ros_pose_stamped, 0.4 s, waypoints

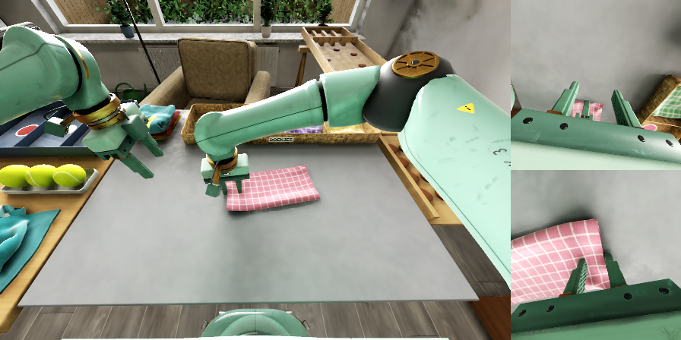R 479 67 783, 0 -4 -100, -11 99 -4, 31. L 478 243 904, 0 -17 -98, 100 1 0, 57. Base. Head 0 52. Camera 215 0 1207, 62 0 -78, 0 -100 0
right_pose: {position: {x: 0.4789, y: 0.0674, z: 0.7831}, orientation: {x: -0.054, y: 0.998, z: -0.022, w: 0.000}}
right_gripper: {position: 0.0314}
left_pose: {position: {x: 0.4783, y: 0.2429, z: 0.9036}, orientation: {x: 0.702, y: 0.707, z: -0.062, w: 0.061}}
left_gripper: {position: 0.0568}
base: {forward: 0.0000, left: 0.0000, turn_left: 0.000}
head: {pan: -0.002, tilt: 0.901}

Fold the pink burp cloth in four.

right_pose: {position: {x: 0.4797, y: 0.0611, z: 0.7805}, orientation: {x: -0.054, y: 0.998, z: -0.034, w: 0.000}}
right_gripper: {position: 0.0170}
left_pose: {position: {x: 0.4789, y: 0.2421, z: 0.9040}, orientation: {x: 0.702, y: 0.707, z: -0.062, w: 0.061}}
base: {forward: 0.0000, left: -0.0001, turn_left: 0.000}
head: {pan: -0.003, tilt: 0.900}
